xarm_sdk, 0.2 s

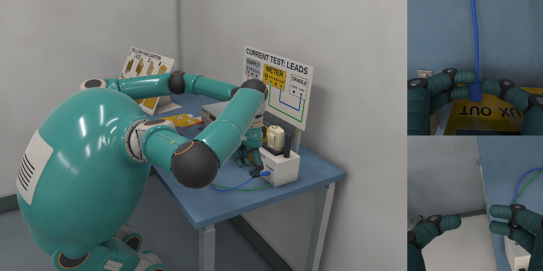R 280 -417 151, 0 0 -100, 30 95 0, 33, tips 0 -26 129, 12 25 130, -12 25 130. L 465 -179 34, 0 0 -100, 16 99 0, 7, tips 0 15 129, 12 -7 129, -12 -12 131. Base. Camera -331 -1010 668, 55 72 -43, 80 -60 1
right.set_servo_cartesian([280.4, -416.9, 151.1, 180.0, 0.0, 162.4])
right.set_gripper_position(225)
right.move_thumb(0.0, -25.6, 129.4)
right.move_index(11.5, 24.8, 130.5)
right.move_middle(-11.5, 24.9, 130.5)
left.set_servo_cartesian([465.4, -178.5, 33.8, -179.9, 0.1, 170.6])
left.set_gripper_position(49)
left.move_thumb(0.0, 15.1, 128.8)
left.move_index(11.5, -6.5, 129.4)
left.move_middle(-11.5, -12.2, 130.6)
base.move(0.0, 0.0, 0.0)

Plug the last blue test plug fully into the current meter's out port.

right.set_servo_cartesian([280.5, -417.1, 150.7, 180.0, 0.0, 162.4])
right.set_gripper_position(227)
right.move_thumb(0.0, -25.8, 129.7)
right.move_index(11.5, 24.7, 130.6)
right.move_middle(-11.5, 24.8, 130.6)
left.set_servo_cartesian([467.4, -179.3, 33.8, -180.0, 0.1, 170.5])
left.set_gripper_position(0)
left.move_thumb(0.0, -4.9, 116.8)
left.move_index(11.5, 8.5, 121.4)
left.move_middle(-11.5, 4.8, 121.6)
